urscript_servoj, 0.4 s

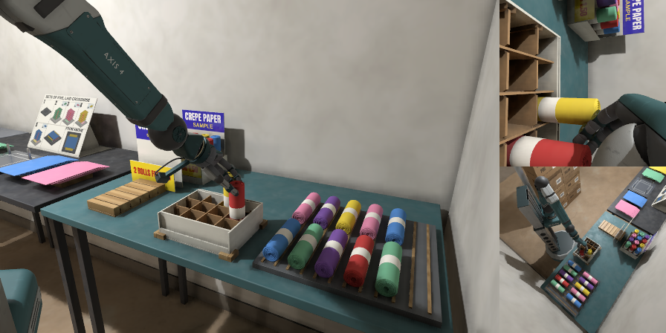R joints 66 16 124 -13 -54, 268 -512 131, -27 -59 -76, 90 -44 2, 34, tips 15 22 125, 21 70 125, 4 71 125. Torso joints 558. Base. Camera -407 -233 432, 85 -41 -32, -43 -90 0
servoj([1.1514, 0.2716, 2.1679, -0.2277, -0.9344])
rq_move(165)
set_thumb([0.015, 0.022, 0.125])
set_index([0.021, 0.070, 0.125])
set_middle([0.004, 0.071, 0.125])
set_torso([0.558])
set_base([0.000, 0.000, 0.0000])

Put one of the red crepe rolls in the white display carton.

servoj([1.1505, 0.2719, 2.1683, -0.2281, -0.9340])
rq_move(137)
set_thumb([0.015, 0.017, 0.125])
set_index([0.022, 0.076, 0.125])
set_middle([0.004, 0.076, 0.125])
set_base([0.000, 0.000, -0.0002])
